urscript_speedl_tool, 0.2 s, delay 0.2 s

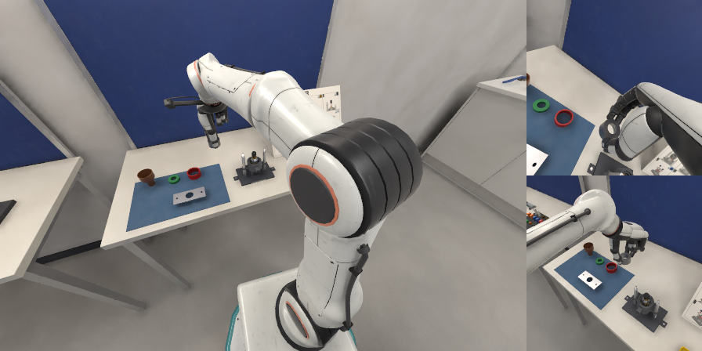R -200 399 596, 0 100 0, -35 0 94, 39, tips 21 31 177, 34 91 178, 9 92 178, -14 60 80, -31 59 72. Camera 592, 0 72 70, 100 0 0

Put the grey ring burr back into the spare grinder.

speedl(in_tool([-0.122, -0.053, -0.007, 0.00, 0.00, 0.00]), a=5)
rq_move(210)
set_thumb([0.000, 0.000, 0.000])
set_index([0.000, 0.000, 0.000])
set_middle([0.000, 0.000, 0.000])
set_ring([0.000, 0.000, 0.000])
set_little([0.000, 0.000, 0.000])
